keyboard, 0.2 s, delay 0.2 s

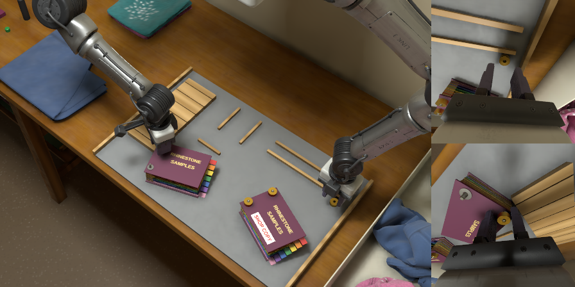R -147 1289 923, 0 100 -1, -45 1 89, 30. L 311 1304 774, -1 100 0, 76 1 -65, 34. Base. Camera 2185, 0 81 58, 100 0 0

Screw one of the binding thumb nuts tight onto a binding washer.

R> a1 s1 q15
